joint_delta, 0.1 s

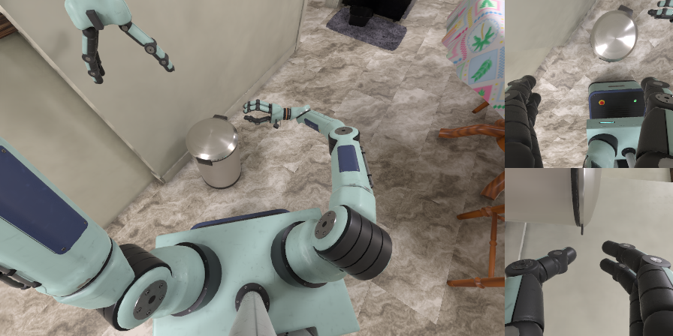R joints 38 98 48 42 -8 85 -148, 746 -114 371, 19 98 0, 0 0 100, 37, tips 0 -31 177, 15 29 178, -15 29 178. L joints -33 21 -25 80 -43 102 69, 566 216 802, 0 0 -100, 0 -100 0, 152, tips 0 92 177, 15 -91 178, -15 -91 178. Torso joints 100. Camera 33 -11 1166, 45 -8 -89, -17 -98 0

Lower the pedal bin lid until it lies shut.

R520480497520495512499505t500498500i500502500m500502500
